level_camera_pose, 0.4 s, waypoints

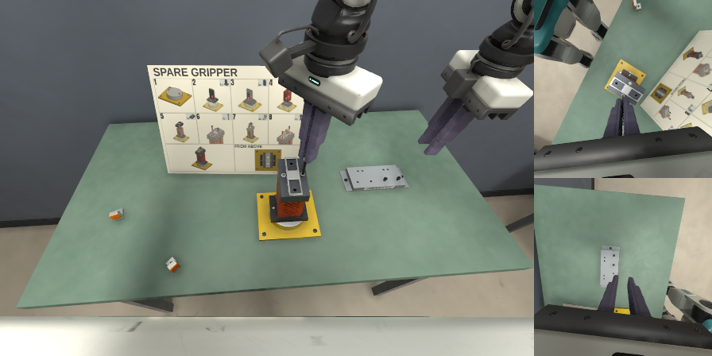R 351 346 338, 0 100 0, 0 0 -100, 22. L 76 307 277, -1 100 0, -68 0 73, 4. Base. Head 0 54. Camera 1358, 0 81 58, 100 0 0
R588587335500600500500500400022 L519577319499600500432500573004 B500500500 E500500

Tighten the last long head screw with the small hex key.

L519577319500600500513500599000
